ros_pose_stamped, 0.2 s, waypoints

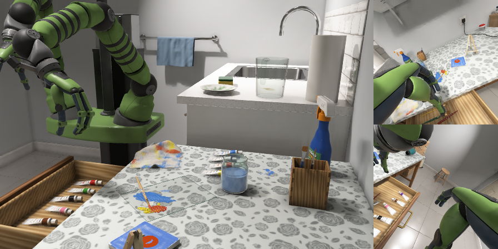R 622 33 224, 0 0 -100, 100 0 0, 118, tips 15 -28 141, 23 110 144, 6 110 144. L 749 318 163, 15 10 -98, 2 -100 -10, 38, tips 15 -14 146, 23 -67 144, 6 -67 143. Camera 1455 835 423, -92 -26 -29, -27 96 0
right_pose: {position: {x: 0.6225, y: 0.0333, z: 0.2245}, orientation: {x: -0.707, y: -0.707, z: 0.001, w: 0.000}}
right_gripper: {position: 0.1181}
right_thumb: {thumb_x: 0.0151, thumb_y: -0.0277, thumb_z: 0.1408}
right_index: {index_x: 0.0232, index_y: 0.1102, index_z: 0.1438}
right_middle: {middle_x: 0.0062, middle_y: 0.1104, middle_z: 0.1438}
left_pose: {position: {x: 0.7487, y: 0.3176, z: 0.1633}, orientation: {x: -0.996, y: -0.007, z: -0.076, w: 0.049}}
left_gripper: {position: 0.0379}
left_thumb: {thumb_x: 0.0148, thumb_y: -0.0144, thumb_z: 0.1465}
left_index: {index_x: 0.0230, index_y: -0.0672, index_z: 0.1435}
left_middle: {middle_x: 0.0063, middle_y: -0.0673, middle_z: 0.1435}

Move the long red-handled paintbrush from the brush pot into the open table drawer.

finished: true
